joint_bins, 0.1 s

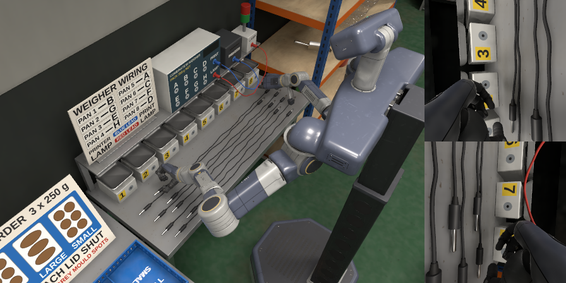R joints 58 15 -35 86 26 -45 -81, 548 -421 39, 41 -57 -71, 81 59 -1, 13, tips 18 27 106, 18 67 108, 6 43 74, -10 40 66, -21 39 60. L joints 67 72 -122 90 -3 -35 36, 558 363 41, 41 57 -71, -81 58 1, 14, tips 17 -27 106, 17 -67 108, 6 -44 74, -10 -40 66, -22 -39 59. Torso joints 590. Base. Camera -145 917 1236, 42 -53 -74, -79 -62 -1

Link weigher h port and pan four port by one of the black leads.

126 129 128 125 125 132 131 34 128 128 128 128 128 128 128 128 128 128 128 128 128 128 128 127 126 128 123 127 131 129 36 128 128 128 128 128 128 128 128 128 128 128 128 128 128 128 129 128 128 128
